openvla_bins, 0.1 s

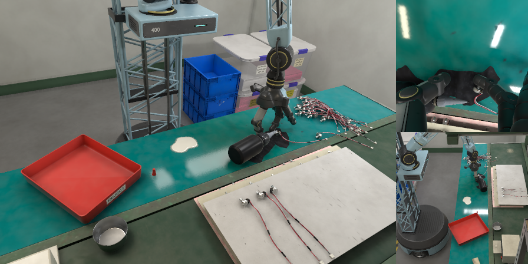R 261 -10 1041, -4 86 51, 81 -27 52, 44, tips 0 -35 176, 30 123 159, 0 33 178, -30 123 159. Camera 633, 6 -79 -61

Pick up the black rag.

127 128 128 128 128 128 75 128 128 128 128 128 128 128 128 128 128 128 128
